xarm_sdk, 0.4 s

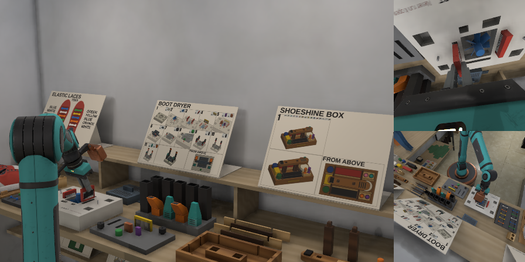R 708 233 900, 40 -14 -91, 32 95 0, 11. Camera -790 -626 1461, 95 25 -19, 26 -97 0
arm.set_servo_cartesian([708.2, 232.7, 899.7, -179.9, 24.7, 161.2])
arm.set_gripper_position(83)

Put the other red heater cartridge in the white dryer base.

arm.set_servo_cartesian([708.0, 231.2, 893.1, -179.9, 24.7, 160.7])
arm.set_gripper_position(0)
